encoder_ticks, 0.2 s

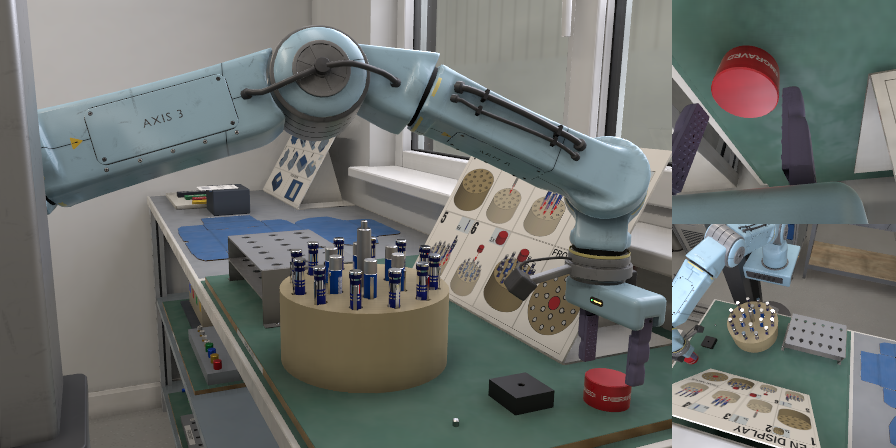R joints 95 68 -20 50 -1 77 -44, -93 -678 61, 0 0 -100, 100 0 0, 58. Torso joints 525. Camera -627 -163 350, 92 -35 -20, -36 -93 0
3132,2818,1820,2617,2036,2920,1550,58,525

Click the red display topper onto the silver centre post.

3134,2830,1822,2614,2041,2908,1553,58,525
